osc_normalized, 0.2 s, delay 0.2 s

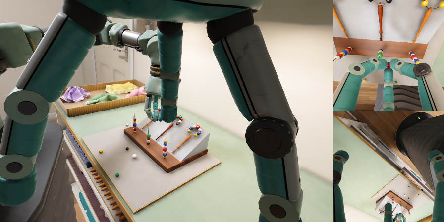R 330 -171 360, 0 0 -100, -57 82 0, 142, tips 0 -82 147, 71 41 147, -71 41 147. L 465 310 149, 0 0 -100, 83 -56 0, 7, tips 0 12 146, 10 -6 145, -10 -6 146. Base. Camera 299 -282 448, 29 87 -41, 95 -29 7

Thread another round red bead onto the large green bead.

[0.000, 0.000, 0.000, 0.000, 0.000, 0.000, -1.00, 0.000, 0.000, 0.000, 0.000, 0.000, 0.000, 0.000, 0.000, 0.000, -0.017, 0.009, -0.035, 0.000, -0.002, 0.032, 1.00, 0.000, 0.000, 0.000, 0.000, 0.000, 0.000, 0.000, 0.000, 0.000, 0.000, 0.000, 0.000]
